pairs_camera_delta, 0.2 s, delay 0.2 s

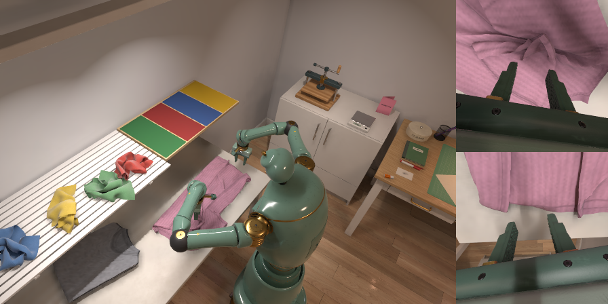R 76 58 1983, -8 70 71, -90 -35 26, 45. L -165 323 1692, -8 70 71, -6 70 -71, 43. Base. Camera 2302, 8 -71 -70

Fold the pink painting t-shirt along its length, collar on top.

R: position x=+0 y=+0 z=+0 rotation rx=+0.0 ry=+0.0 rz=-0.1 | L: position x=+5 y=+4 z=-1 rotation rx=+1.3 ry=-11.9 rz=-11.9 grip=-3 | base forward=+0 left=+0 turn_left=+0.0
